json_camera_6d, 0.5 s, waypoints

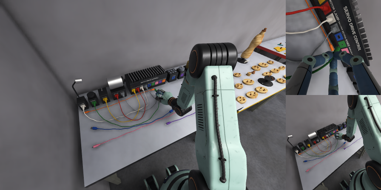R 115 -15 839, -45 -36 82, 64 -77 1, 3, tips 0 -10 148, 7 4 147, -9 5 148. Base. Camera 681, 0 -67 -75
{"arm": {"position": [0.115, -0.015, 0.839], "rotation": [-0.624, -0.532, -0.573, 0.642, -0.766, 0.012], "gripper": 0.003, "thumb": [0.000, -0.010, 0.148], "index": [0.007, 0.004, 0.147], "middle": [-0.009, 0.005, 0.148]}, "base": [0.000, 0.000, 0.000]}

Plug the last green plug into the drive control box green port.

{"arm": {"position": [0.118, -0.042, 0.879], "rotation": [-0.621, -0.548, -0.560, 0.676, -0.736, -0.029], "gripper": 0.000, "thumb": [0.000, -0.008, 0.147], "index": [0.007, 0.004, 0.147], "middle": [-0.007, 0.004, 0.147]}, "base": [0.000, 0.000, 0.000]}
